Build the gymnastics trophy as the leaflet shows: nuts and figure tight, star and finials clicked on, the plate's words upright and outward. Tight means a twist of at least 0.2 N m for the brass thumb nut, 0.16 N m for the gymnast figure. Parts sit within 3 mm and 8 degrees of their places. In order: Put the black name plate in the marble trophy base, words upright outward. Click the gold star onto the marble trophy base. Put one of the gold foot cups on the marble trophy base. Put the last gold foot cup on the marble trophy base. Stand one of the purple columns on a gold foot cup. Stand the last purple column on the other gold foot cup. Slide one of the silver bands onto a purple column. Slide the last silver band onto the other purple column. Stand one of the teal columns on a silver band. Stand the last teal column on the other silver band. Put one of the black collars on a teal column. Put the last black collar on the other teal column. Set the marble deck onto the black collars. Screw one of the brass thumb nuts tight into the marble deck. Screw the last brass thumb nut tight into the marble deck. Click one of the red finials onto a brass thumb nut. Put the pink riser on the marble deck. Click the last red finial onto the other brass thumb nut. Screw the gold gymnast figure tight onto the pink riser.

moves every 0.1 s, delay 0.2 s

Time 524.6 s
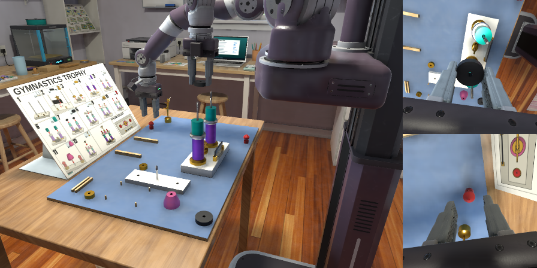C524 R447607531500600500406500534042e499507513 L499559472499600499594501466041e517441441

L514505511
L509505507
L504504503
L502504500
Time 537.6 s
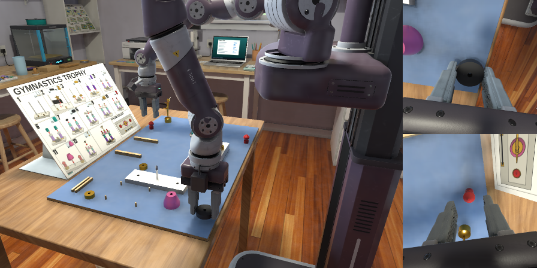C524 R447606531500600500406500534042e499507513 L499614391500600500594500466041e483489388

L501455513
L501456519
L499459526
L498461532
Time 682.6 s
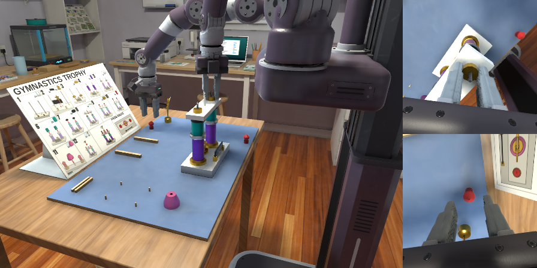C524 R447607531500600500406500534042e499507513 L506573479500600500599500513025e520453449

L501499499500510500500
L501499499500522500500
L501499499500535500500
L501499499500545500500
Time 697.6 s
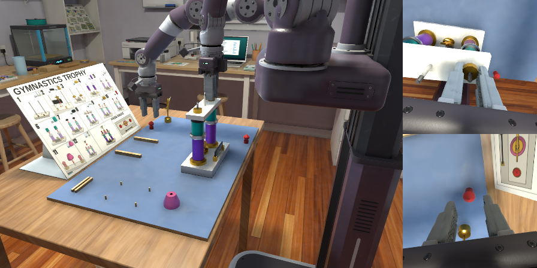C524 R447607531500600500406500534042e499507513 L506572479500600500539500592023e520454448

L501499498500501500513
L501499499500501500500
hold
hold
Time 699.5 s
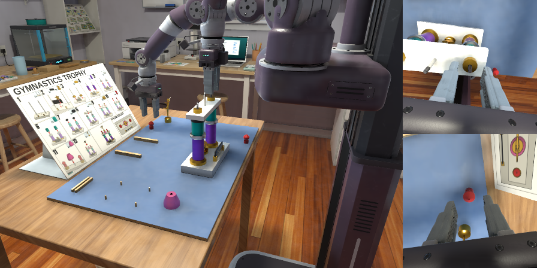C524 R447607531500600500406500534042e499507513 L506566479500600500540500592036e522449445

L491488480500491500500
L488490473500488500500
L486493468499485500500
L484496466499483500500e490491484
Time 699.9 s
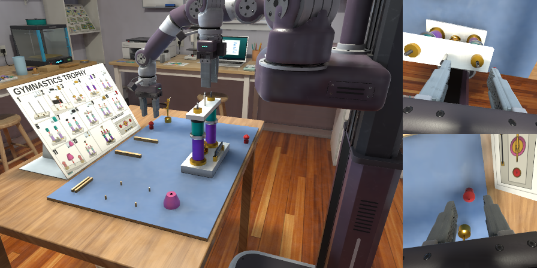C524 R447607531500600500406500534042e499507513 L504560474500600501533500595058e522444439

Re500501500 L483497465500483500500e489492484
L484498464500483500500
L485500463499483500500
L487502462499482500500
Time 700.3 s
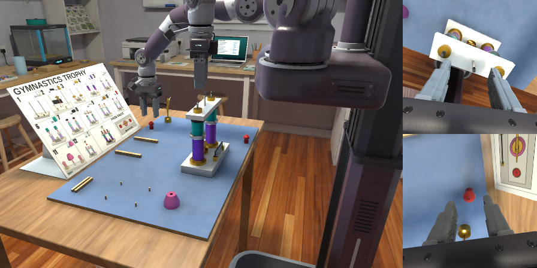C524 R447606531500600500406500534042e499507513 L498558462500600501513499599058e518440431

L488506460499482501500
L488510459499482501500
R501500499 L488513458499482500500
R501501499500500500495 L488515457499483500500
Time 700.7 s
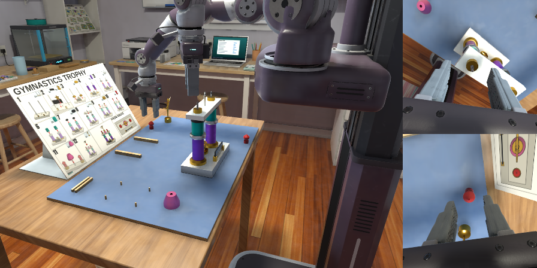C524 R447607531500600500406500534042e499507513 L491559445500600501484499599058e514439423

R501505499 L489516457499483501500
R502509499 L489516458499483501500
R502511499 L490519462499483500500
R502511499 L490523467499484500500
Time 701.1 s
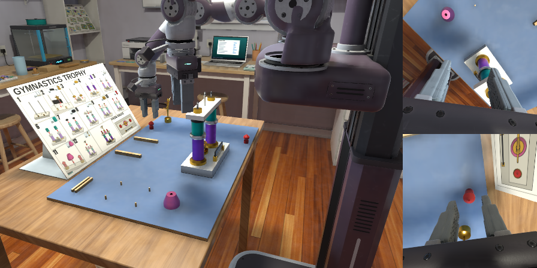C524 R447608531500600500406500534037e499508513 L486565428500600501460499592058e506442416

R502511499 L492529474499486501500
R501510499 L496534479499488501500
R502508499 L498538483499488501500
R501505500 L498540485500489501500e467537495
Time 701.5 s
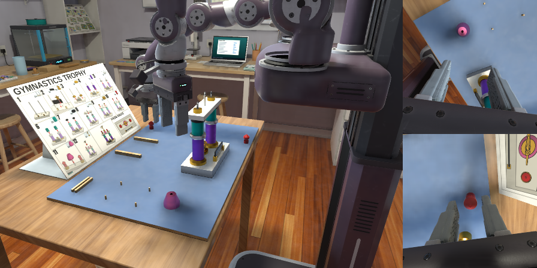C524 R447613530500600500406500534037e499513512 L481575414501600501440500580058e496449410

R502504500 L499540487500490501500e468539495
R501504500 L499538490500491501500
L499533492500493501500
R501500500500500501463 L500528495500496501500
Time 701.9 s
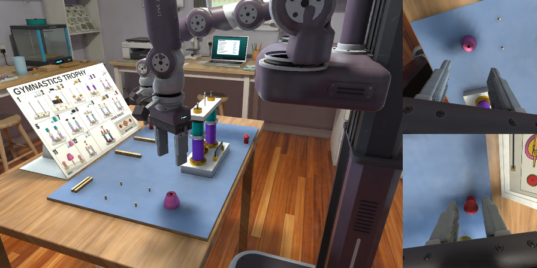C524 R447616530500600500406500534037e500517512 L480591408501600500428500570058e483464407

L501522497500498501500
L501518498
L501515499
L501513500
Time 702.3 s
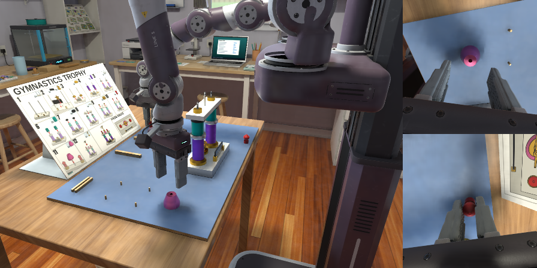C524 R447617530500600500406500534021e500517512 L479603405500600500424500565058e477476405

L502509500
L501506500
hold
hold
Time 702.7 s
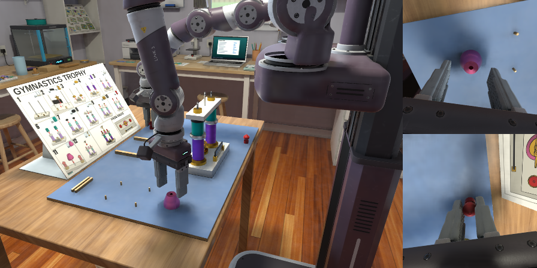C524 R447617530500600500406500534020e500517512 L479609405500600500423500564058e475482405

L501500500
hold
hold
hold
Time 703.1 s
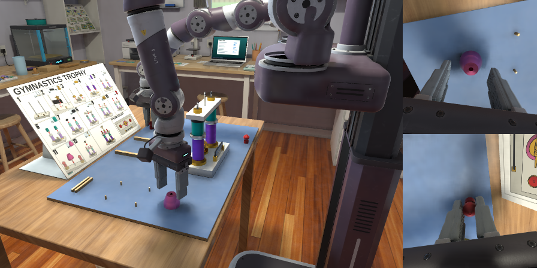C524 R447617530500600500406500534020e500517512 L479610405500600500423500564058e475483405

hold
hold
L501499501
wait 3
R501498499
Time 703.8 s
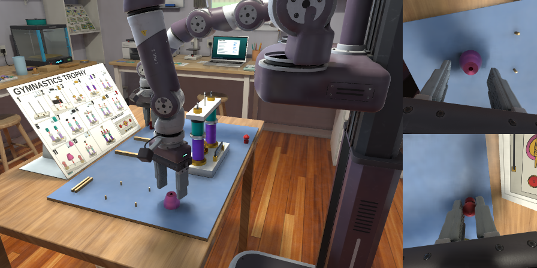C524 R447617530500600500406500534020e500517512 L479610405500600500423500564058e475483406

R502497499
R502493499
R501489499
R501483498
R502477496500499499500
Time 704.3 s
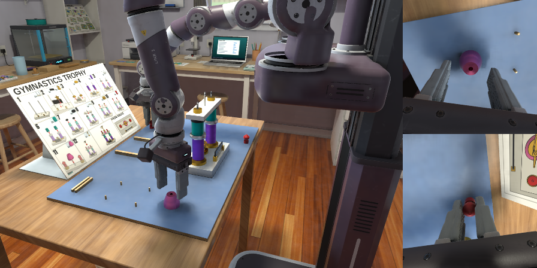C524 R447615530499600500406499534020e500515512 L479610405500600500423500564058e475483406

R505472492500498499500
R509469487500497500500
R513466480500495500500
R516463474500494499500
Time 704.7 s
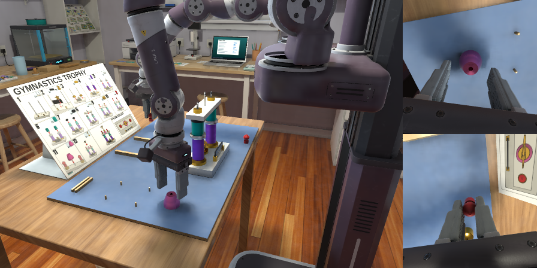C524 R448606528500600500405499533020e498505512 L479610405500600500423500564058e475483406

R519462470500493499500
R519463468500492499500
R520463469499491499500
R521463470499491499500
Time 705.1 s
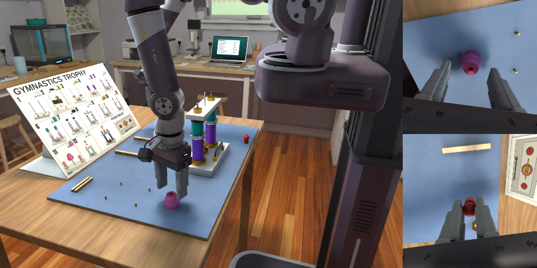C524 R454593519499600501403499525020e500483506 L479610405500600500423500564058e475483406

R521463470499492499500
R520464469500492499500
R520464469500492499500
R521465468499491499500
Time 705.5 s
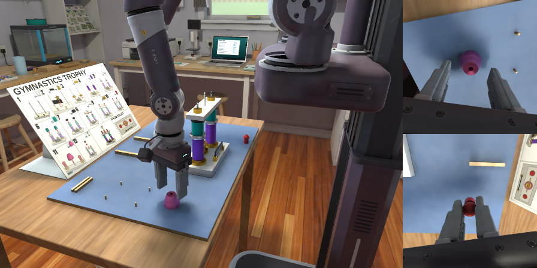C524 R463575504499600501401499512020e505465498 L479610405500600500423500564058e475483406

R521469466499491498500
R522474464500490498500
R522481461500489499500
R521486459499487500500
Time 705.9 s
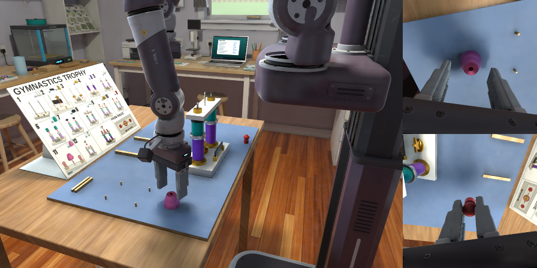C524 R471562490499600501400499499020e514451490 L479610405500600500423500564058e475483406

R521490459499487499500
R520491459499487499500
R521492460499487499500
R521494462499488500500
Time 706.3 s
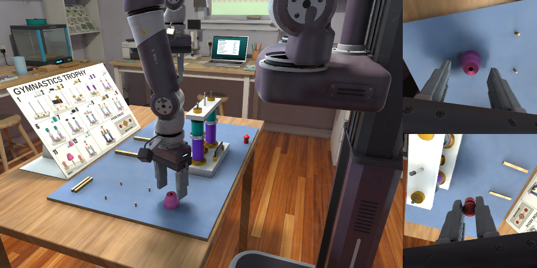C524 R479556473500600501402500481020e521444480 L479610405500600500423500564058e475483406

R523498465500490500500
R523500468500491499500
R522503473499492499500
R520505479499494500500
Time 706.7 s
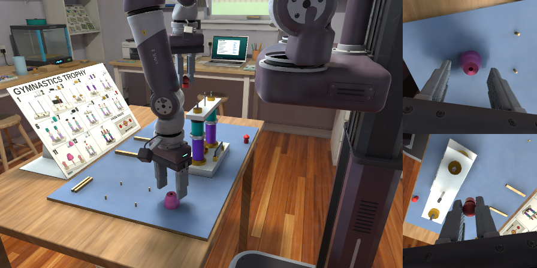C524 R488555458499600501406500466020e527441471 L479610405500600500423500564058e475483406

R516507486499496500500
R511508491
R506509495499499500500
R503508498500499500500
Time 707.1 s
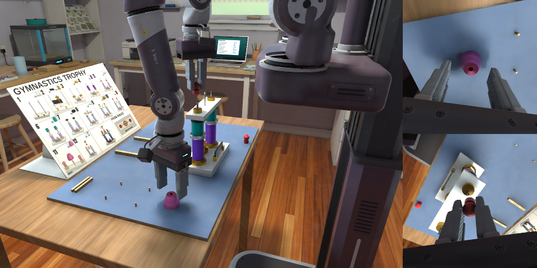C524 R495557450500600501409500458020e529441466 L479610405500600500423500564058e475483406

R502506500
R501504501
R501503501
hold
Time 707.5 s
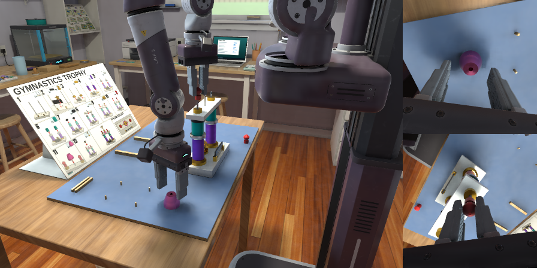C524 R496560449500600501409500458020e528443464 L479610405500600500423500564058e475483406

R502500501
R502500501
hold
hold
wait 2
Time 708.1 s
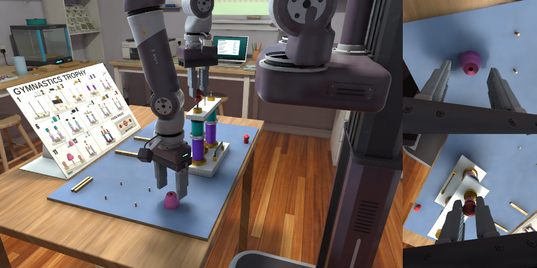C524 R496562449500600501409500458020e527444464 L479610405500600500423500564058e475483406

hold
R501500501
hold
R501501502
R500501502
R500502501
R501502501
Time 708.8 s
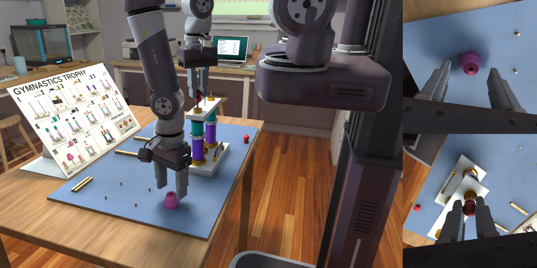C524 R496562449500600501409500458020e527444464 L479610405500600500423500564058e475483406

R501502501
R501501500
R501501500
hold
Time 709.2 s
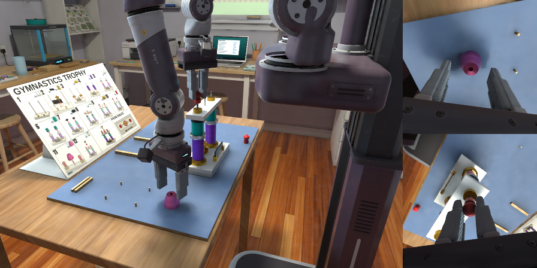C524 R495563450500600501409500458020e526445464 L479610405500600500423500564058e475483406

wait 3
R501500501
R501501501
R502502500
R502502500
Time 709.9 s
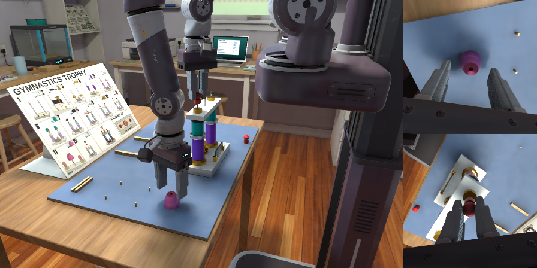C524 R495564450500600500409500458020e526445463 L479610405500600500423500564058e475483406

R501502501
R501502501
R501503500
R501503500
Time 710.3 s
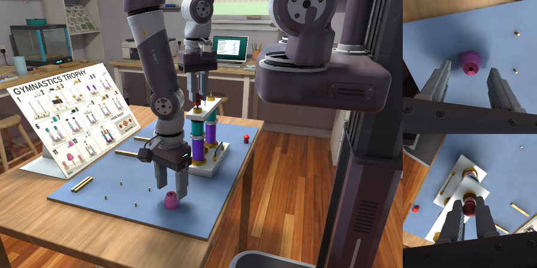C524 R495565449500600501409500458020e525446463 L479610405500600500423500564058e475483406

R501503500
R501504500
hold
hold
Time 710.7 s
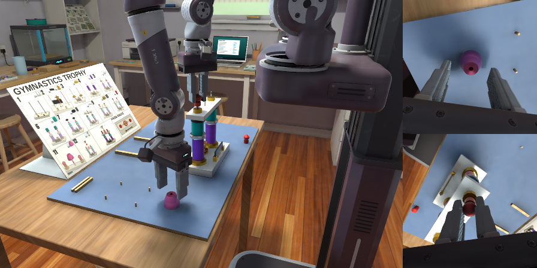C524 R495565450500600500409500458020e525446463 L480610405500600500423499564058e475483406

hold
R501505500
hold
R501506500
R501507501 L500499500
hold
R501508501
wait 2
R501507501
R501506501
R501504500
R501502500
R501501500
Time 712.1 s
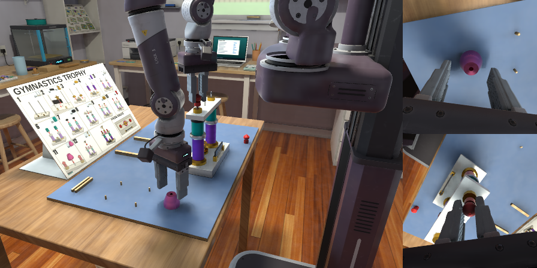C524 R495565450500600500409500458020e525446463 L480610405500600500423499564058e475483406

R501500500
hold
hold
R501500500500500500509
hold
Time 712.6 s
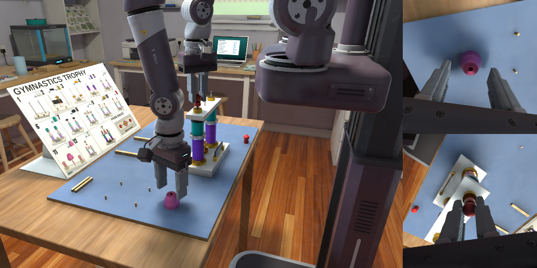C524 R495565450500600501409500458020e525446463 L479610405500600500423500564058e475483406

R501500500500500500509
R501500500499500500509
R501499501
R501499501500500500509
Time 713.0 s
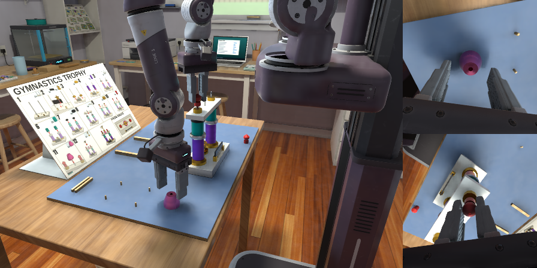C524 R495565450500600501409500458021e525446463 L479610405500600500423500564058e475483406

R501498501
R501497501
hold
R501496501500500500509
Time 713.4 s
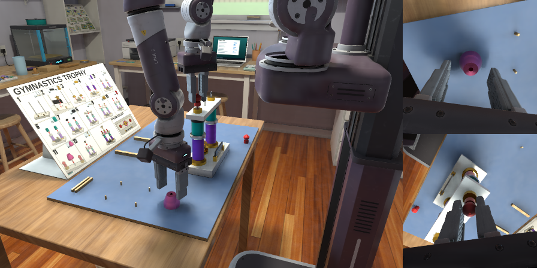C524 R495565450500600500409500457022e525446463 L479610405500600500423500564058e475483406

hold
hold
hold
R501498500500500501514
